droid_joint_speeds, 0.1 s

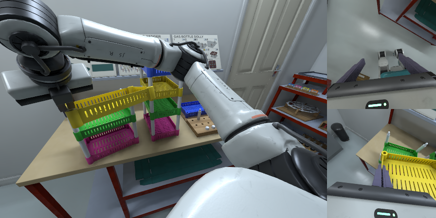R joints 114 31 -84 103 -103 96 77, 549 -129 339, 61 -8 -79, -13 -99 1, 3. L joints 101 36 -71 130 -66 103 -81, 281 117 232, 0 0 -100, 0 -100 0, 128. Torso joints 355. Base. Head -51 30. Camera 127 -70 529, 55 -67 -50, -77 -63 0

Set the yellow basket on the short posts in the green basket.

[-0.03, -0.19, -0.11, -0.72, -0.35, -0.31, -0.43, 1.00, 0.00, 0.01, 0.00, 0.00, 0.00, 0.00, 0.00, 0.00, 0.000, 0.000, 0.000, 0.00, 0.00, 0.00]
